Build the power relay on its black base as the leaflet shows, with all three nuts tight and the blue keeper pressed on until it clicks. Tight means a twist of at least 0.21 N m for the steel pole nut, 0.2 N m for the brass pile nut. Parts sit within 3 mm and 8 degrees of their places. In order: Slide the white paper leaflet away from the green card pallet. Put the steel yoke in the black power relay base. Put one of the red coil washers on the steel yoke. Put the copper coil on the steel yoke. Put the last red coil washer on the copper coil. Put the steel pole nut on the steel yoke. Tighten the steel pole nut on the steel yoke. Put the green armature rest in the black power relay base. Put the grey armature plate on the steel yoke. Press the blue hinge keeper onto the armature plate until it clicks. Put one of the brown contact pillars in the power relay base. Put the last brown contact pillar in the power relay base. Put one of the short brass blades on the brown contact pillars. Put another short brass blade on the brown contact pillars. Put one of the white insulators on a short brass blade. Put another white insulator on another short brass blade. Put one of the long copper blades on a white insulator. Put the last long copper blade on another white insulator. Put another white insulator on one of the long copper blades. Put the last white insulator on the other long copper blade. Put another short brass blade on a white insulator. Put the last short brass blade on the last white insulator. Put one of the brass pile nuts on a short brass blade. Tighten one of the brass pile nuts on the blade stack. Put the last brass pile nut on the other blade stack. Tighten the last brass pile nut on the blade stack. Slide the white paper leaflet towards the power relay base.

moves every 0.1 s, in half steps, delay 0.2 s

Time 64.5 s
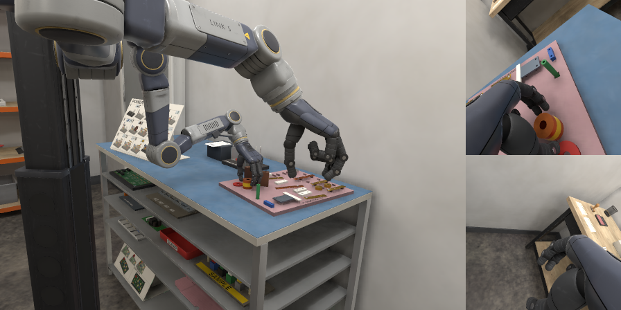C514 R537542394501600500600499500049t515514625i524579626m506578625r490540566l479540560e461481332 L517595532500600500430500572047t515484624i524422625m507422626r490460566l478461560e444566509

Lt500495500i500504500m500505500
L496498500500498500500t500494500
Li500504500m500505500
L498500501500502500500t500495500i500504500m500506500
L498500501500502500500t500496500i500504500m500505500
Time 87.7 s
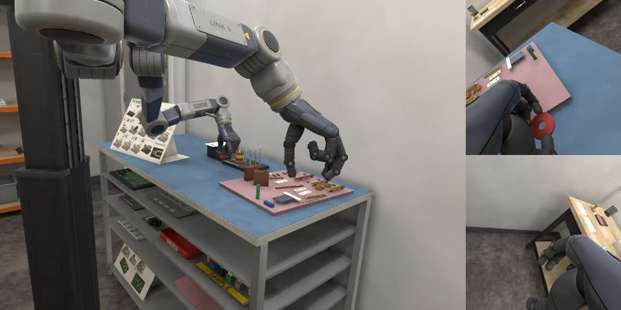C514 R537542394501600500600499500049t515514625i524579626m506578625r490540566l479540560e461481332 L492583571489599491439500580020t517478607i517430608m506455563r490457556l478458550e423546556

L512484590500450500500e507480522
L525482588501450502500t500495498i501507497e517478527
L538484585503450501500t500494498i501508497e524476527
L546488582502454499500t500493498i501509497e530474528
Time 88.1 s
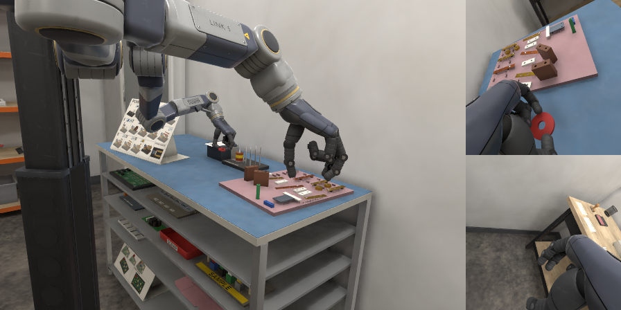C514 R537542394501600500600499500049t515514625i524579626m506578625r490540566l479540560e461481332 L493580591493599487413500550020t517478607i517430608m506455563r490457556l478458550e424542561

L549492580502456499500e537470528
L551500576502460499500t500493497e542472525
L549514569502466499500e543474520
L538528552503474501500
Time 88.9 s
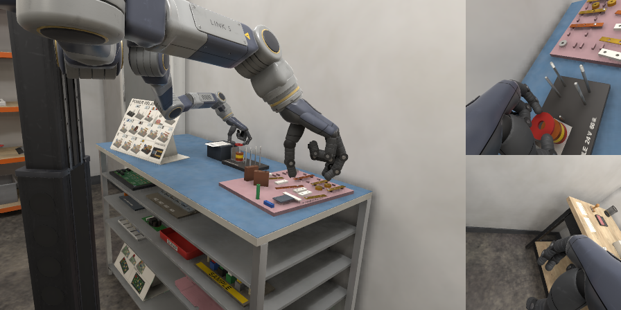C514 R538542394501600500600499500049t515514625i524579626m506578625r490540566l479540560e461481332 L511584620499599485400499500020t517477607i517430608m506455563r490457556l478458550e439532569

Lt500498499i501504498l500500501
L499500498502500499500m500500501r500501501
Ll501501502
Lm500500502r500501501
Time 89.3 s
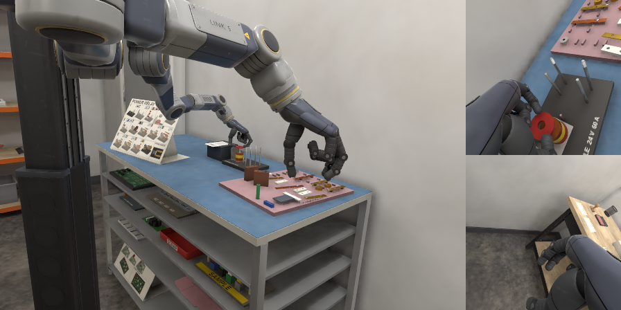C514 R537542394501600500600499500049t515514625i524579626m506578625r490540566l479540560e461481332 L511585620500599486400500500020t517477607i517430608m506455563r490457556l478458551e439533569

hold
L498502497502500496500
L498506494503500493500
L497506495503498493500
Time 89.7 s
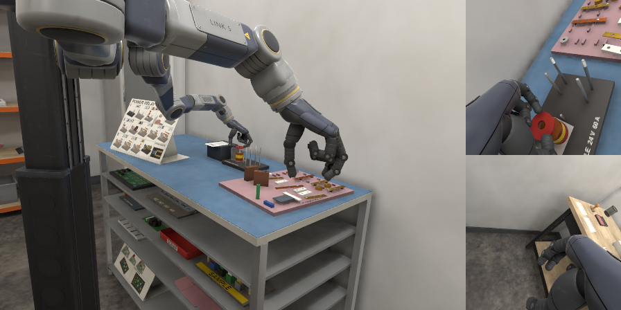C514 R537542394501600499600499500049t515514625i524579626m506578625r490540566l479540560e461481332 L511586620501599487400501500020t517477607i517430608m506455565r490458557l479459552e438534569

L497506495
L498508497501500497500
L498510497
L498508497
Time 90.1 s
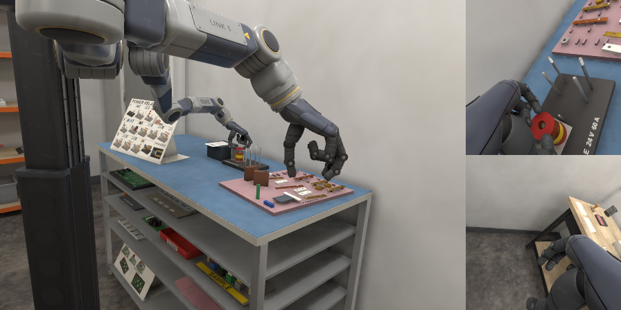C514 R537542394501600500600499500049t515514625i524579626m506578625r490540566l479540560e461481332 L511588619504599488400504499020t517477607i517430608m506455565r490458557l479459552e437536567

L499508498
L499508498
L497508499
L497508499
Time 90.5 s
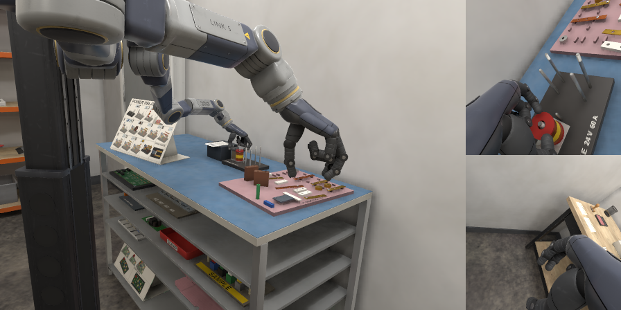C514 R537542394501600500600499500049t515514625i524579626m506578625r490540566l479540560e461481332 L511590619505599488400505500020t517477607i517430608m506455565r490458557l479459552e438537566

L497508499
Lt500497499i500505499
Li501506498m500500499
L497498499t500496498i501507498r499499499l500499499
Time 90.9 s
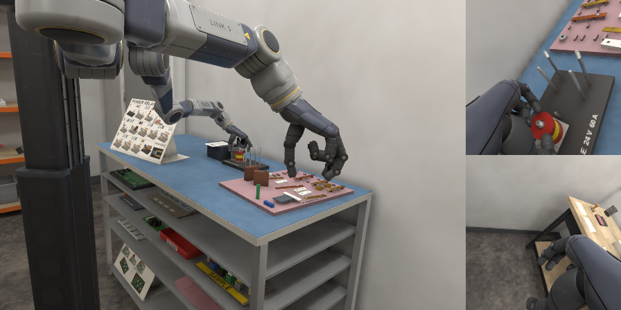C514 R537542394501600500600499500049t515514625i524579626m506578625r490540566l479540560e461481332 L511591619505599488400505499020t517477606i517430608m506455565r490458557l479459552e438537566

Lm500500498
hold
Lr500500499
hold
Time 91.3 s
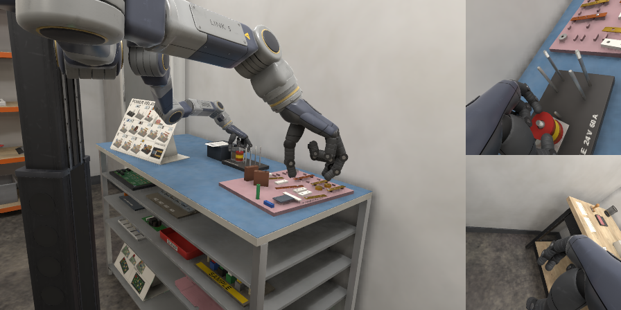C514 R537542394501600500600499500049t515514625i524579626m506578625r490540566l479540560e461481332 L511591619505599488400505500020t517477606i517430608m506455563r489457557l478458551e438537566

hold
Lt500498499i500504499
Lt500501500i500501500
L498498497t500502500i500498500
Lt500503500i500497500
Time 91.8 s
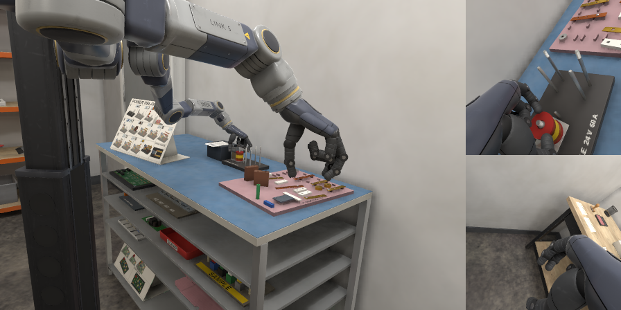C514 R537542394501600500600499500049t515514625i524579626m506578625r490540566l479540560e461481332 L511591619505599488400505500020t517477606i517430608m506455563r490457556l478458551e438537566

Lt500504500i500495500
Lt499505501i499494500m500501503r500501502l500501501
Lm500500506r500503503l501503503
Lm500500506r500502506l501502505
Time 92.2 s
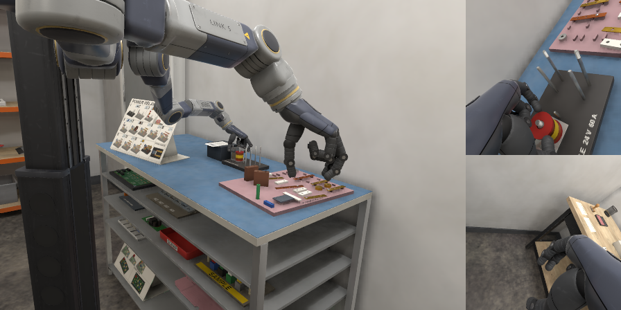C514 R537542394501600499600499500049t515514625i524579626m506578625r490540566l479540560e461481332 L511591619505599488400505499026t517481606i517425608m506455563r490457556l478458551e438537566

Lt500501500m500500506r500501504l500501503
Lm500501505l500500502
Lm500501504r500500502l500500502
Lm500500503r500500502
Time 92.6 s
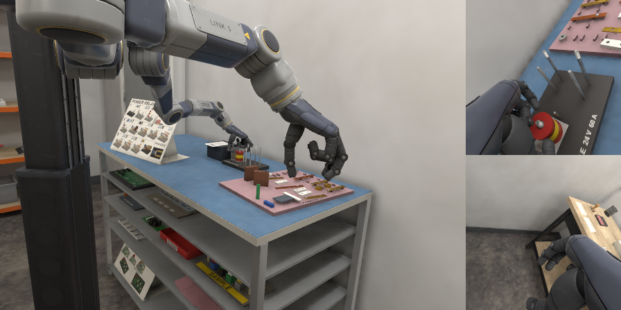C514 R537542394501600500600499500049t515514625i524579626m506578625r490540566l479540560e461481332 L511591619505599488400505499030t516484607i516422608m506456571r490459562l478461556e438537566

Lr500500502
Lr500500502l501500502
L498484497r500500502
L498462497r500500502
L507444493501494502500l500500501
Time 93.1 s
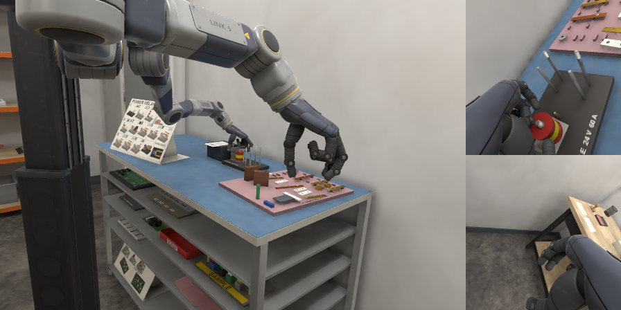C514 R537542394501600499600499500049t515514625i524579626m506578625r490540566l479540560e461481332 L511590619505599488400505500030t516484607i516422608m506456574r490460565l479461558e438537566

L527434483503484501500
L555440467504476502500
L581460453504470502500
L600482445504466502500e531508492
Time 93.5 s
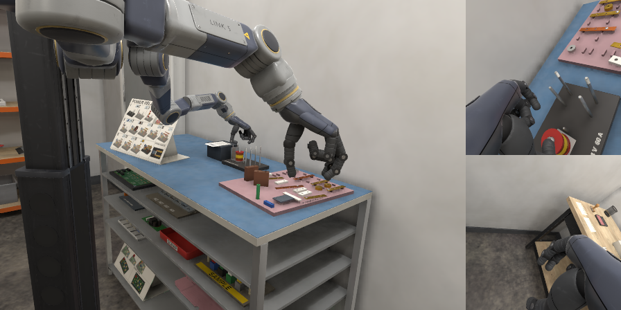C514 R537542394501600499600499500049t515514625i524579626m506578625r490540566l479540560e461481332 L518577615505599491401503489030t516484607i516422608m506456574r490459566l479461559e436538566

L605496445505462504500
L603500446505462504500
L599502444504462502500
L598504445504462502500
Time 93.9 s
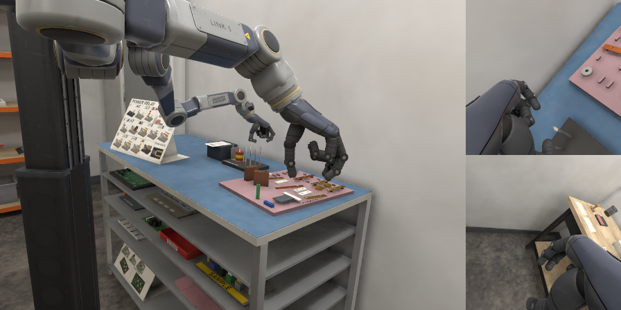C514 R538542394501600500600499500049t515514625i524579626m506578625r490540566l479540560e461481332 L541576603503600495407501462030t516484607i516422608m506456574r490459566l479461559e445539564

L597510448505462504500
L587522454505466504500e588476482
L571536462502474503500
L546540475501480502500
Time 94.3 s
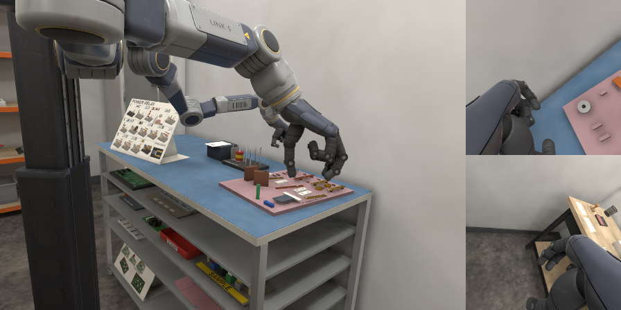C514 R538542394501600500600499499049t515514625i524579626m506578625r490540566l479540560e461481332 L564580591500600499423500437030t516484607i516422608m506456574r490459566l479461559e464535560

L523538488503486501500
L505528497
L496512498500498500500
hold
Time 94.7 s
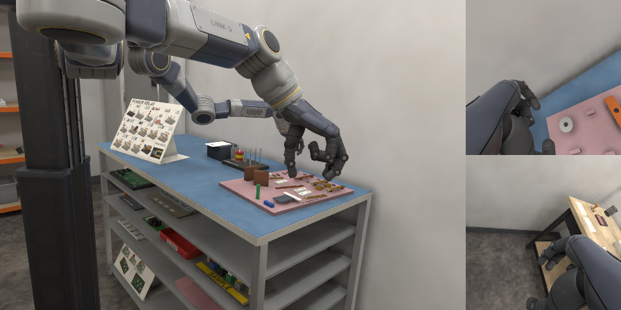C514 R538542394501600500600499500049t515514625i524579626m506578625r490540566l479540560e461481332 L569587588499600500428500431030t516484607i516422608m506456574r490459566l479461559e472534556

L499498498
hold
hold
Lt500500501i500499502m500500501
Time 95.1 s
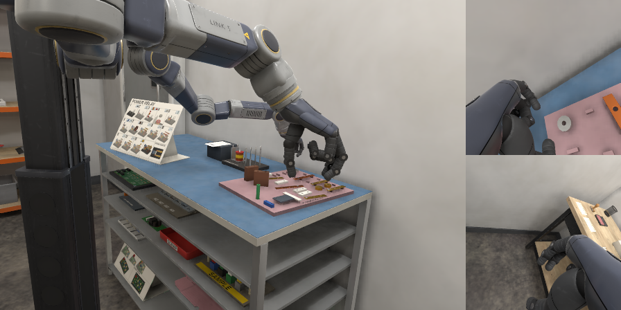C514 R537542394501600500600499500049t515514625i524579626m506578625r490540566l479540560e461481332 L569588588499600500428500430030t516484607i516422608m506456574r490459566l479461559e472534556

Lt501504508i500493510m500499512
Lt501513515i502483516m499491532
Lt498523515i504476513m499463547
Lt498523508i506481506m500441538
Lt499515502i506491501m501453519
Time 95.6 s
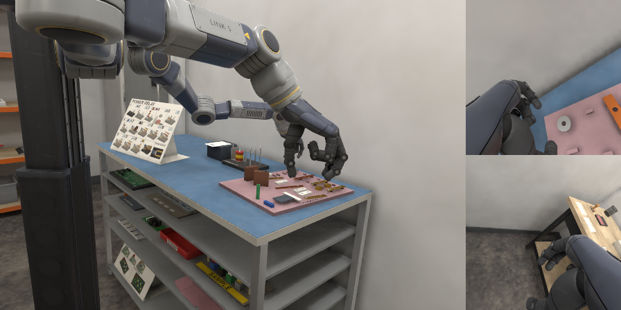C514 R537542394501600500600499500049t515514625i524579626m506578625r490540566l479540560e461481332 L569587588499600500428500430045t517492618i517409622m505454596r490459566l479461559e472534556

Lt500506499i504497500m501469503
Lt500503500
Lm501493500
hold
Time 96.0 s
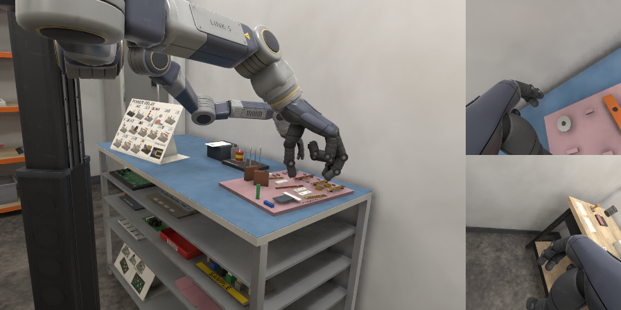C514 R537542394501600500600499500049t515514625i524579626m506578625r490540566l479540560e461481332 L569588588499600500428499430096t515511623i523394624m506398626r490459566l479461559e472534556

hold
L502506496t500490502i500508501m500509500
L507516496t500485502i500512501m500512500
L510522494i500512501m500511500
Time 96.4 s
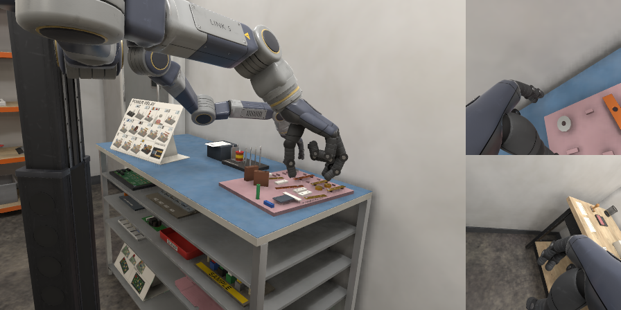C514 R537542394501600500600499500049t515514625i524579626m506578625r490540566l479540560e461481332 L569588588499600500428500430096t515512623i523394624m507394626r490459566l479461559e472534555

L512526492t500491500i500511500m500511500
L509530492i500511500m500512500
L504528495i500511500m500512500
L501524497t500499498i500511500m500512500
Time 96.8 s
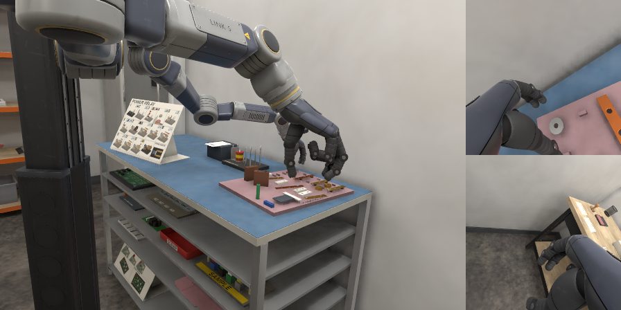C514 R537542394501600500600499500049t515514625i524579626m506578625r490540566l479540560e461481332 L572593587499600500428499430072t515496627i523410626m506409626r490459566l479461559e476534553

L499520498t500491500i500511500m500512500
L497510499t500488500i500505500m500505500
Li500505500m500506500
L497508502t501494500
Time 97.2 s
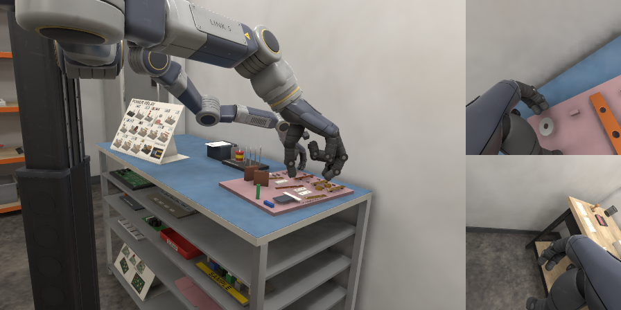C514 R537542393501600500600499500049t515514625i524579626m506578625r490540566l479540560e461481332 L573598586499600500428499430054t514494624i523425626m506425626r490459566l479461559e477534551

Lt501497500i500503499m500503499
Lt501492500i500504499m500503499r500500498l500500498
Lt501483499i500508499m500507498r500500497l501500497
Li500507499
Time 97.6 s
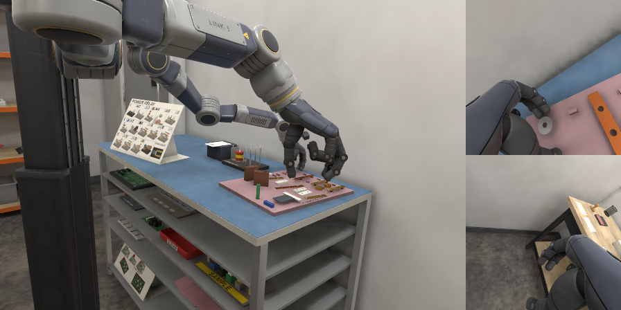C514 R537542393501600500600499500049t515514625i524579626m506578625r490540566l479540560e461481332 L573598586499600500428499430051t514494624i523428625m506428625r490459566l479461559e478534551

L497506502501500497500r500500497l501499497
Lr500500497
Ll500500498
L500506507t502485499r500500497l500500498
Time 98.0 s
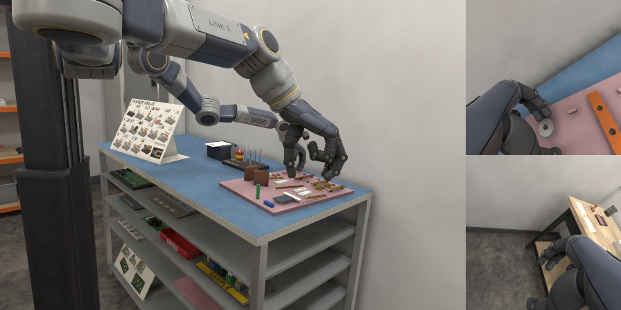C514 R537542393501600500600499500049t515514625i524579626m506578625r490540566l479540560e461481332 L572598585499600499428499430041t514491624i523435624m506434624r490460562l479460556e477534551

Lt502489500i500498501m500499501l500500498
L500506507502498499500t502485499i500499500m499500500r500499497l500499498
Li499500500l500499498
Li500501499m500501499r500499498
